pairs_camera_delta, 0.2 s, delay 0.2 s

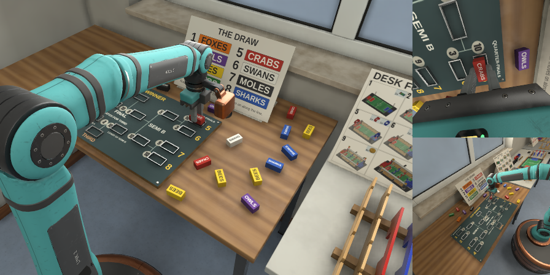R -32 -75 1065, 0 70 71, 57 -58 58, 23. Camera 1556, 0 -70 -71

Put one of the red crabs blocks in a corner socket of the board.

position x=+1 y=+9 z=+9 grip=-23
